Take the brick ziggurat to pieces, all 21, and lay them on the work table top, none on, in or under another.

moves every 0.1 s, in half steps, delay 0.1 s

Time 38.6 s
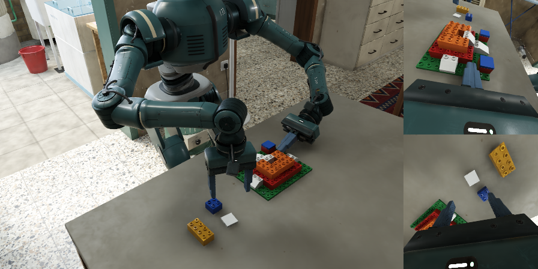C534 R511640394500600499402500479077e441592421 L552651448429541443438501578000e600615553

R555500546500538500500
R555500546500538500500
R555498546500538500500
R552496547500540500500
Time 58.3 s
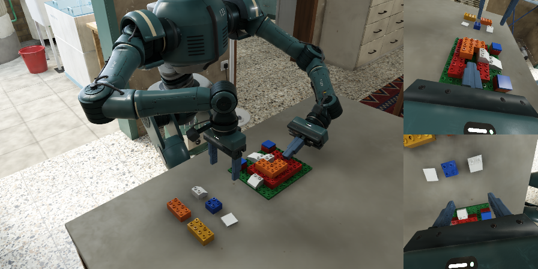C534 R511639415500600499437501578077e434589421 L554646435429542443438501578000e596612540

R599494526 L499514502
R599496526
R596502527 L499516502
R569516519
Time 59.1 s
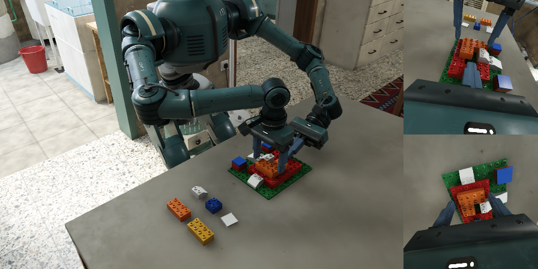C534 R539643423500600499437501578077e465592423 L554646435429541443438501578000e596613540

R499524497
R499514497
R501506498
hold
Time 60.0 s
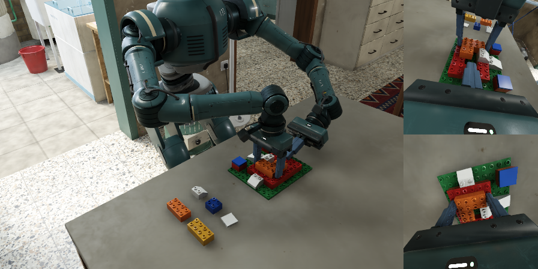C534 R539647424500600499437501578064e464594424 L554646435429541443437501578000e596613540

R500500500500500500490
R500500500500500500490
R500500500502500501490
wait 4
R500500500499500497500
R499498502496500494500
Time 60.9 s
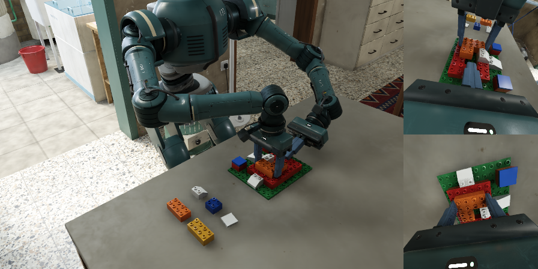C534 R539647423500600499437501578063e464594424 L554646435429541443438501578000e596613540

R499496502494500490500
R499494502494500486500
R499494502497500485500
R497494501498500486500
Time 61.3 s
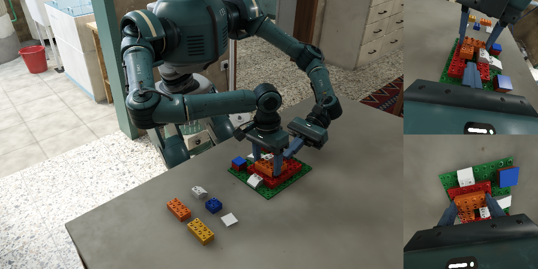C534 R539646424508600495438509578063e460594423 L554646435429541443438501578000e596613540

R497492501497500487500
R497492501499500488500
R499490502500498491500
R501490498499500493500
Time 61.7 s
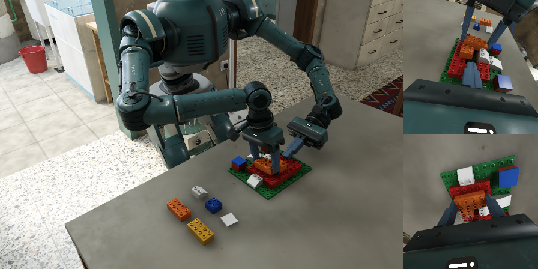C534 R538645424517598494439516578063e455595422 L554646435429541443438501578000e596613540

R501490498500500496500
R501490498
hold
hold
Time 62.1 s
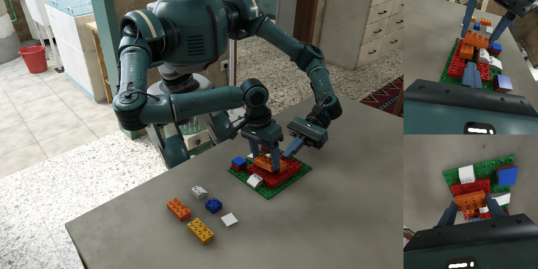C534 R538642424520598494439518578063e453595422 L554646435429541443438501578000e596613540

hold
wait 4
R477488497499500502500
R450476492500500504500
R427484485502500505500e437480495
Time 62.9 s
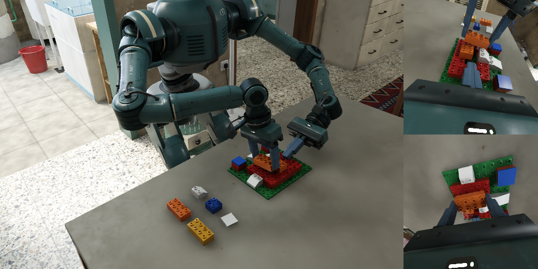C534 R537641424520598493439518577063e451594422 L554646435429541443438501578000e596613540

R413500480503500508500
R406510481504500509500
R404510485504500509500
R407506484503500508500
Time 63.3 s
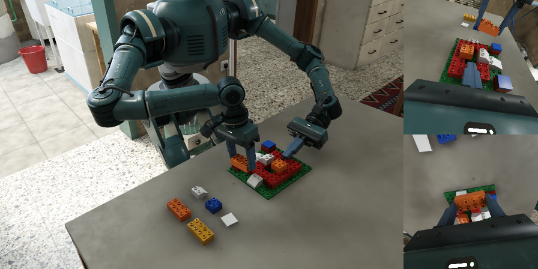C534 R519640420515599495439514578063e436591421 L554646435429541443438501578000e596613540

R405504483502500510500
R405502483502500510500
R404502485502500510500
R404506485503500508500
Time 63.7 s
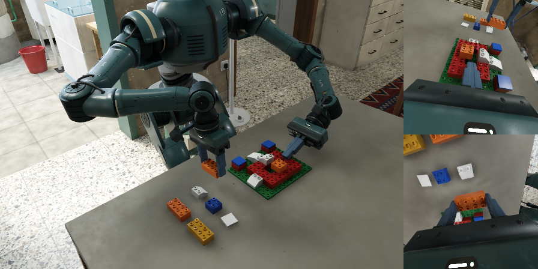C534 R498641417509600496438509578063e419588425 L554646435429541443438501578000e596613540

R404508485503500508500
R405510483503500508500
R405514483502500510500
R421524484503500508500
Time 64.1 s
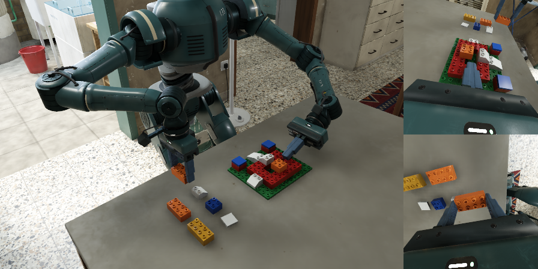C534 R477642414503600497438504578063e403584433 L554646435429541443438501578000e596613540

R438536489502500505500
R464544491
R487546495
R501536498
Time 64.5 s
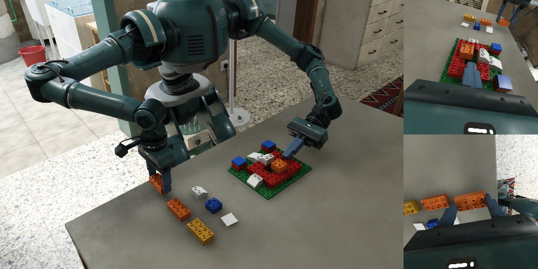C534 R464649411499600498437501578063e395581438 L554646435429541443438501578000e596613540

R503524499
R500512500
hold
hold
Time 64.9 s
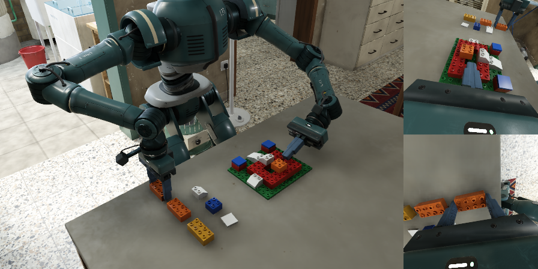C534 R464654411499600498437501578063e396582438 L554646435429541443438501578000e596613540

R500506500499500502514
hold
R501504498
hold
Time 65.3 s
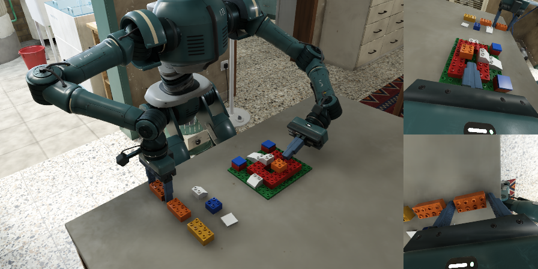C534 R464654411499600498437501578077e396583438 L554646435429541443438501578000e596613540

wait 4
R501500498
hold
R501500498
hold
hold
R498474499
R499450502502500501468
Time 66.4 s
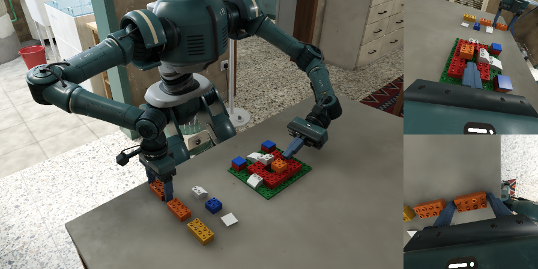C534 R464654411499600498437501578077e396583438 L554646435429541443438501578000e596613540

R516446504
R540456500
R569476502e548512464
R587496502501502498500
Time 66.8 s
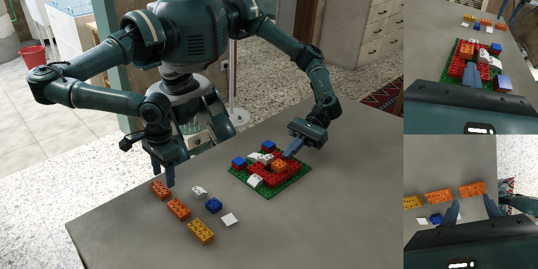C534 R469643412499600498437500578051e398582436 L554646435429541443438501578000e596613540

R593502503
R592500504
R595498504
R595500504
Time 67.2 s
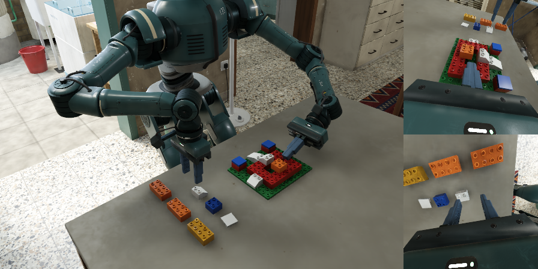C534 R489642413499600499438500578045e413587427 L554646435429541443438501578000e596613540

R596500506e590510474
R597500509
R595500508501500498500
R594500505
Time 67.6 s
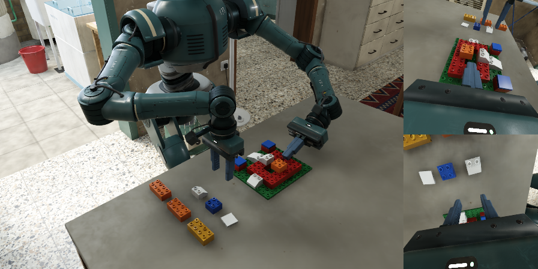C534 R509642415499600499438500578045e433590422 L554646435429541443438501578000e596613540

R590504504
R583510504
R556522504
R525532499
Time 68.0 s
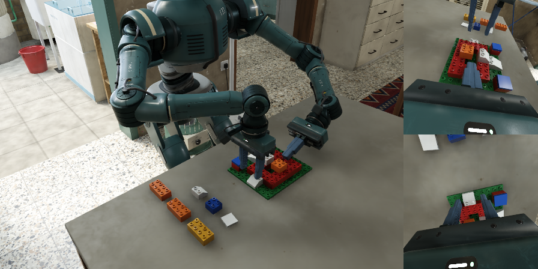C534 R528643416499600499438500578045e452592421 L554646435429541443438501578000e596613540

R507534499
R503528499
R503524499
R501522498
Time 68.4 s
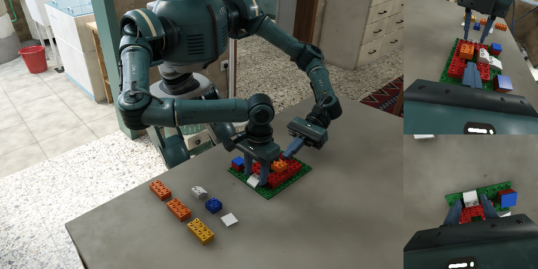C534 R530650416500600499438500578045e455594422 L554646435429541443438501578000e596613540

R501514498
hold
hold
R500500500500500500492
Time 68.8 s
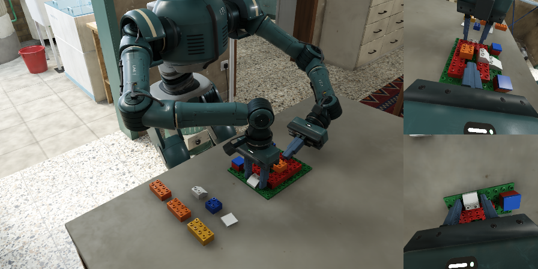C534 R530652416500600499438500578045e455596423 L554646435429541443438501578000e596613540

hold
hold
R500502500
R500502500500500500464
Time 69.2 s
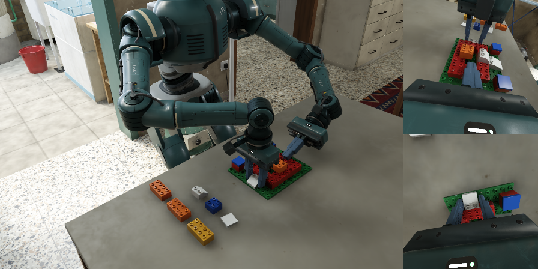C534 R530652416500600499438501578037e455596422 L554646435429541443438501578000e596613540

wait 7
R498502499
hold
hold
R499502502499500497500
R499502502496500494500
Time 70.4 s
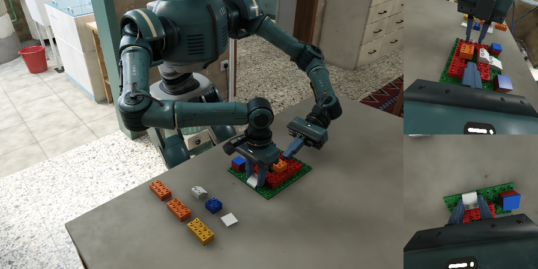C534 R530652416500600499438501578031e455596422 L554646435429541443438501578000e596613540

R499500502497498489500
R499500502496498487500
R499498502496500487500
R498496504498500486500
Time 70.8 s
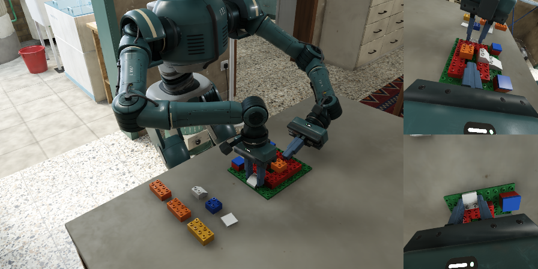C534 R530651416507600496438508578031e451596422 L554646435429541443438501578000e596613540

R498496504498500486500
R498494504498498486500
R499490502501498489500
R499488502501500494500
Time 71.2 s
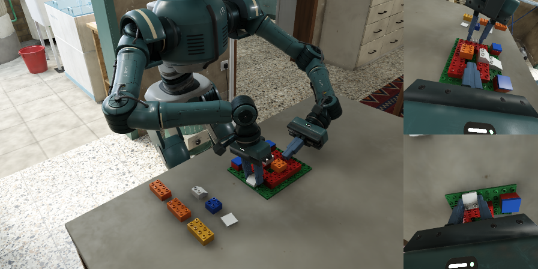C534 R529651417517598493439516578031e445597422 L554646435429541443438501578000e596613540

R501490498
R504492497
R503496499
hold
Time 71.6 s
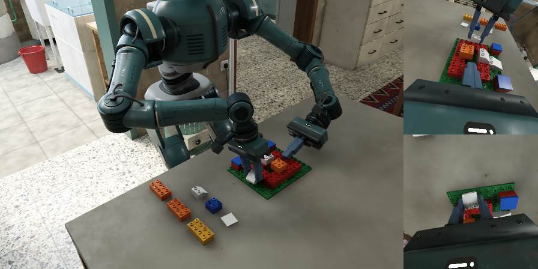C534 R529648417520598493439517578031e443596422 L554646435429541443438501578000e596613540

hold
R495476497500496500500
R487456498500492500500
R479466498499480502500
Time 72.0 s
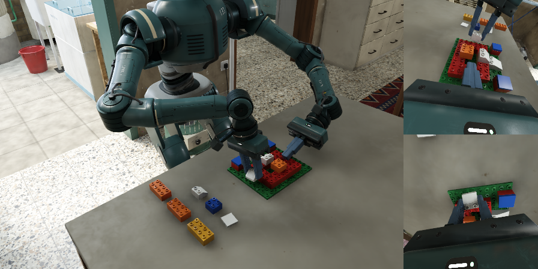C534 R528644417520598493438518576031e443595422 L554646435429541443438501578000e596613540

R470490501497468505500
R465500502497462505500
R462502503497462505500
R460502504499462506500
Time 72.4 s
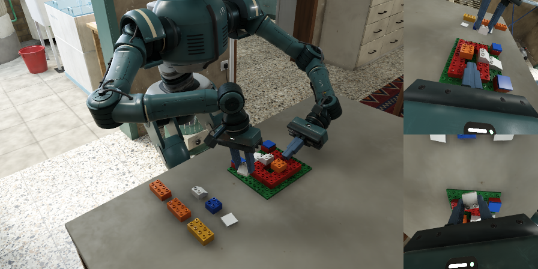C534 R522641417519598496421517559031e438592422 L554646435429541443438501578000e596613540

R460504504499462506500
R458504503497462505500
R458504503497462505500
R460502504499462506500
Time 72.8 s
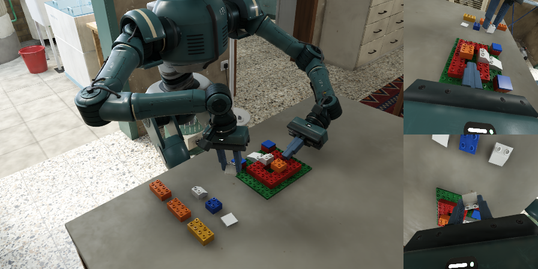C534 R513642418515599499407515534031e431591422 L554646435429541443438501578000e596613540

R460500504499462506500e470484505
R459500506497462505500
R457502505497462505500
R457504505497462505500
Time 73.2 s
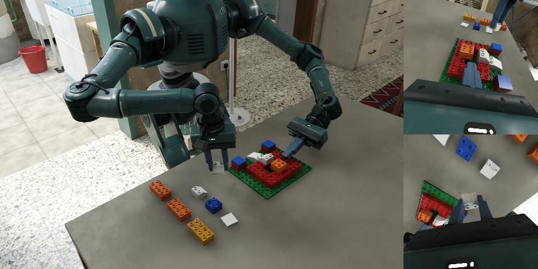C534 R503642419511599501401511506031e424588424 L554646435429541443438501578000e596612540

R458504503497462505500
R458504503497462505500
R458502503499462506500
R458500503499462506500
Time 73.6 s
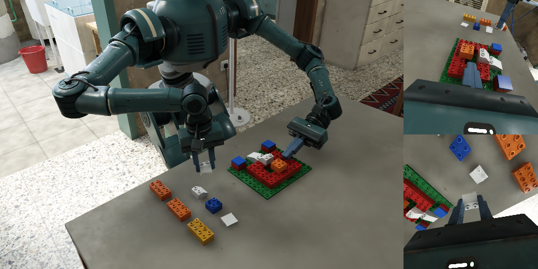C534 R494642420507600501403507478031e417587426 L554646435429541443438501578000e596612540

R458500503497462505500
R460502504497462505500
R465506502497462505500
R468514501497468505500
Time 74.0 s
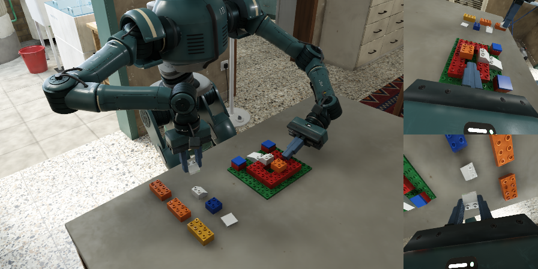C534 R486642421504600501411504454031e410585429 L554646435429541443438501578000e596612540

R470524501498476504500
R482538500499486502500
R494550499
R501542498
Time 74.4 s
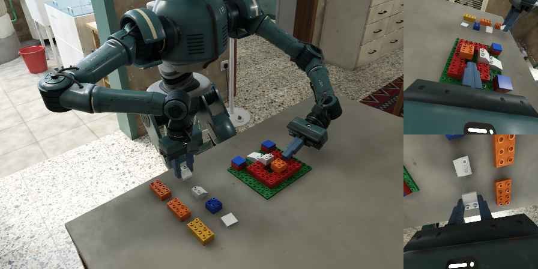C534 R480648421501600500422500438031e406585431 L554646435429541443438501578000e596612540

R501528498
R503514499
hold
hold
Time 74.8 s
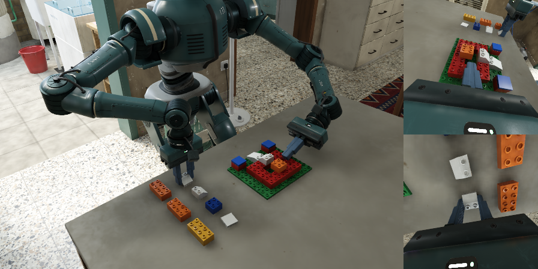C534 R480653421501600500421500438031e407587431 L554646435429541443438501578000e596612540

R501502498
R501502498500500500514
hold
hold
hold
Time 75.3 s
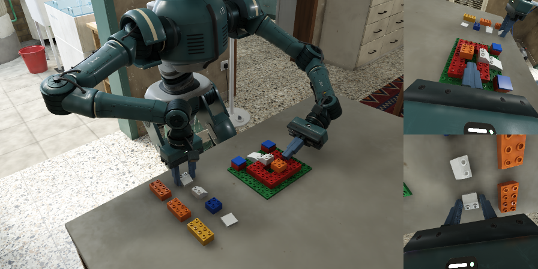C534 R480653421501600500421500438045e407587431 L554646435429541443438501578000e596613540

hold
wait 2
R500474500
R501448503500500500503
R513442502
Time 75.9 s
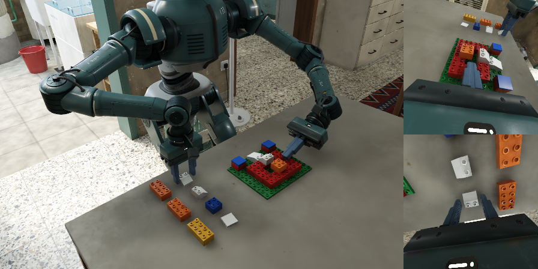C534 R480651421501600500421501438045e407586431 L554646435429541443438501578000e596612540

R532450499500500500495
R564470497
R589488498e588512460
R599496499 Le501502498
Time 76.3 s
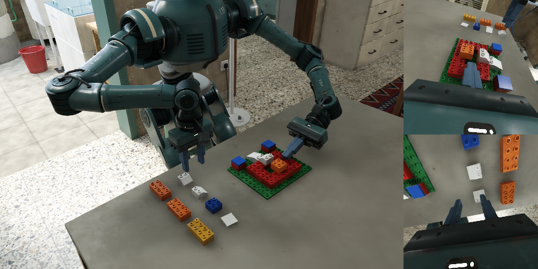C534 R487641422501600499421501438042e412586428 L554646435429541443438501578000e596613540

R596494502e597510473
R593494507
R592498509
R596494506500500500500
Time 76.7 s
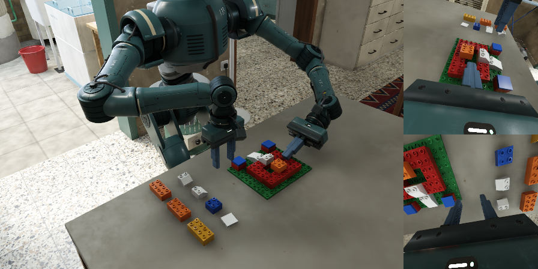C534 R511639423501600500421500438042e433588421 L554646435429541443438501578000e596613540

R597496507
R597494507
R594494505
R594496501
